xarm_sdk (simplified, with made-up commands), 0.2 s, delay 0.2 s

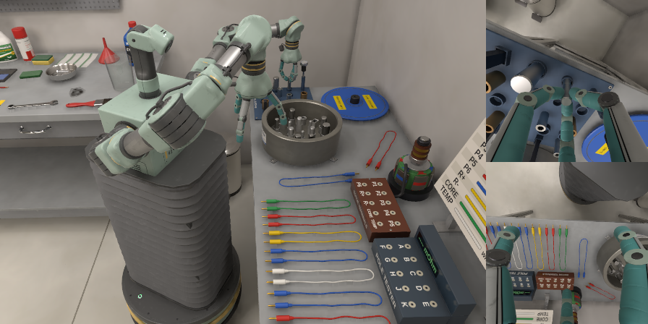R 383 -8 1162, 0 0 -100, 0 100 0, 142, tips 0 -82 147, 71 41 147, -71 41 147. L 210 745 921, 0 0 -100, 15 99 0, 9, tips 0 12 145, 11 -6 145, -11 -6 145. Base. Camera 754 -776 1707, -37 69 -63, 89 45 -2
right.set_servo_cartesian([382.8, -7.6, 1162.5, -180.0, -0.2, 179.9])
right.set_gripper_position(850)
right.move_thumb(0.0, -81.8, 146.7)
right.move_index(70.7, 40.7, 146.7)
right.move_middle(-70.7, 40.7, 146.7)
left.set_servo_cartesian([210.1, 744.9, 921.4, -179.8, -0.1, 171.4])
left.set_gripper_position(56)
left.move_thumb(0.0, 12.1, 145.0)
left.move_index(11.4, -6.4, 145.0)
left.move_middle(-11.2, -6.2, 145.2)
base.move(0.0, 0.0, 0.0)

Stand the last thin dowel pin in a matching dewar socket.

right.set_servo_cartesian([382.8, -7.8, 1162.5, -180.0, -0.1, 179.9])
left.set_servo_cartesian([210.1, 744.2, 964.3, -179.8, -0.1, 171.4])
left.set_gripper_position(89)
left.move_thumb(0.0, -9.4, 132.0)
left.move_index(-16.1, 9.1, 123.5)
left.move_middle(16.3, 9.3, 123.2)
base.move(0.0, 0.1, 0.0)
